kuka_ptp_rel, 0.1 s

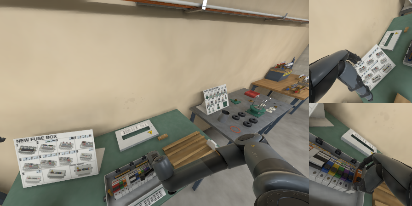R joints 45 56 -94 122 2 -68 101, 435 -83 940, 1 0 -100, 100 7 1, 24, tips 17 19 123, 26 73 125, 6 45 63, -14 43 56. L joints -22 74 49 122 91 -84 2, 430 465 1302, 0 0 -100, -97 26 0, 96, tips 17 13 122, 29 -106 123, 6 -107 125, -18 -107 121. Torso joints 831. Base. Head -14 34. Camera 136 -22 1604, 80 -20 -56, -25 -97 0

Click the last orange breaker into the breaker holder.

R: PTP_REL {A1 -0.17, A2 -0.21, A3 -0.10, A4 -0.24, A5 -0.39, A6 -0.04, A7 0.14}
R: GRIP(8.5)
